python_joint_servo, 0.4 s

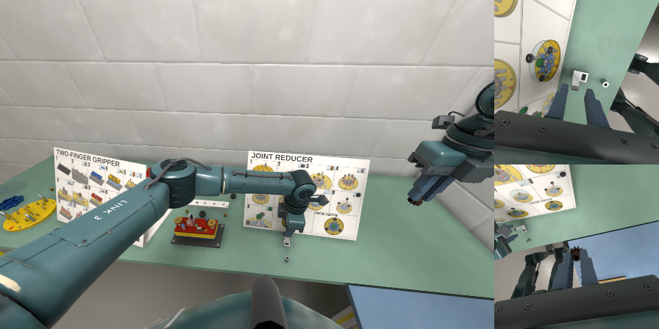R joints 105 73 -89 112 -80 103 -140, 391 -349 327, 0 -1 -100, 0 -100 1, 13. L joints 76 -6 -98 70 79 -79 -13, 429 -103 89, 0 0 -100, -100 1 0, 28. Torso joints 460. Base. Head 5 38. Camera 115 8 600, 78 7 -62, 9 -100 0
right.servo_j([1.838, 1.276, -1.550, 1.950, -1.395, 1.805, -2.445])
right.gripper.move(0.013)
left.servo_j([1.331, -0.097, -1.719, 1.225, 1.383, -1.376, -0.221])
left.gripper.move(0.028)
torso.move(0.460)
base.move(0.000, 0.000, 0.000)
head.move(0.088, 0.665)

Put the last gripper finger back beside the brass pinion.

right.servo_j([1.836, 1.277, -1.551, 1.952, -1.396, 1.803, -2.445])
right.gripper.move(0.000)
left.servo_j([1.294, -0.105, -1.760, 1.178, 1.369, -1.324, -0.235])
torso.move(0.461)
